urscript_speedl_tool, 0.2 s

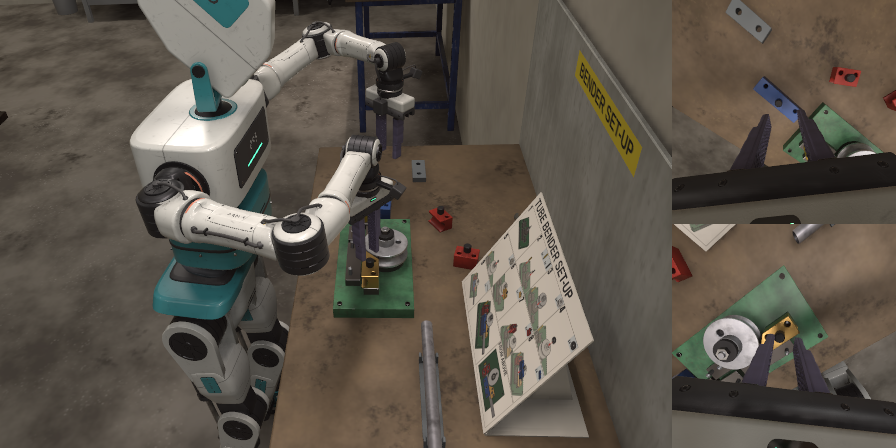R 20 896 1076, 1 100 0, -73 0 -68, 30. L 94 851 1437, -1 100 0, 68 1 -73, 42. Base. Camera 1038, -3 60 80, 100 6 0

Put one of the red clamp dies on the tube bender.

speedl(in_tool([0.089, 0.185, -0.082, 0.01, -0.03, 0.14]), a=5) # right
rq_move(194) # right
speedl(in_tool([-0.043, 0.255, 0.063, 0.00, 0.00, -0.44]), a=5) # left
rq_move(171) # left
set_base([0.000, 0.000, 0.00])
